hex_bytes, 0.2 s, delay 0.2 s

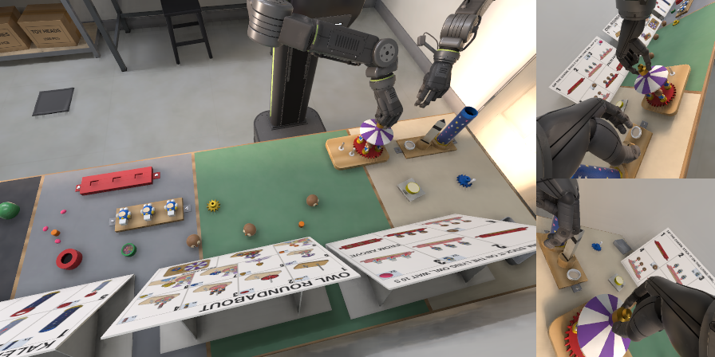R 360 584 532, -1 100 -2, 56 -1 -83, 11, tips 12 23 105, 13 55 106, 6 38 58, -8 34 52, -18 34 47. L 499 576 626, 0 100 0, 29 0 96, 26, tips 13 -20 105, 20 -58 105, 5 -59 105, -9 -34 55, -18 -34 49. Base. Camera 726, 2 87 50, 100 -3 0

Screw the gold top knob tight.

800800800800800800CC478D8188008667EA7FF800800800800800800800800800800800800800800800ABF800800800800800800800800800800800800800800800800800800
